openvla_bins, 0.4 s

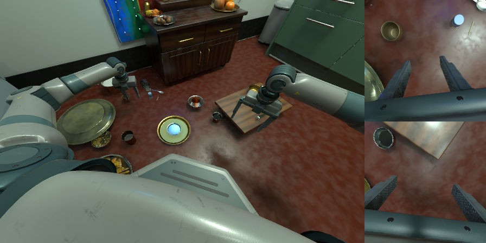R 322 3 616, -1 56 83, 80 50 -33, 125. L -349 -178 859, -3 40 92, 98 -15 10, 65. Camera 742, 0 -56 -83

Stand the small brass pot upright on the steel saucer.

128 128 128 128 128 128 250 96 109 144 128 122 121 164
